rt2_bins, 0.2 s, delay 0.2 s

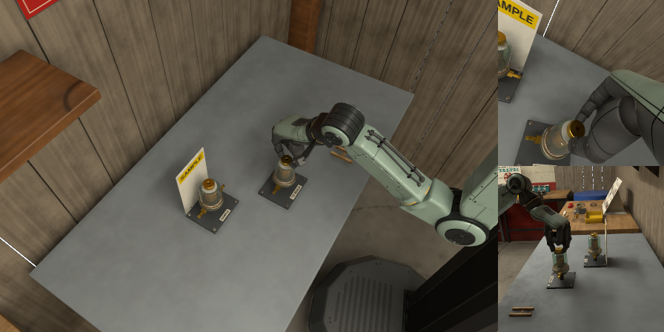R 483 -108 141, 0 0 -100, 80 -60 0, 13, tips 17 33 149, 22 76 150, 9 54 85, -13 51 74. Camera 414 504 974, 16 -55 -82, -96 -27 0

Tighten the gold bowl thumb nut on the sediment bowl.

0 128 128 128 128 128 128 213 125 127 128 130 129 128 128 128 128 128 128 128
